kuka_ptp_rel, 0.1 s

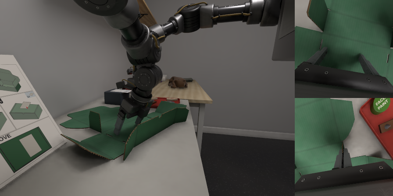R joints 93 1 -124 66 -57 6 -12, 634 -89 858, 17 -3 -98, -15 -99 0, 2. L joints 85 12 -118 97 -54 -33 -17, 556 84 818, 44 -7 -90, -16 -99 0, 99. Torso joints 756. Base. Camera 226 538 1052, 47 -85 -22, -87 -49 1

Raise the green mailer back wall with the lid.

R: PTP_REL {A1 0.60, A2 0.82, A3 0.51, A4 2.79, A5 -0.05, A6 -1.92, A7 1.43}
R: GRIP(0.3)
L: PTP_REL {A1 0.03, A2 -0.02, A3 0.01, A4 0.09, A5 -0.08, A6 -0.06, A7 0.11}
L: GRIP(99.7)
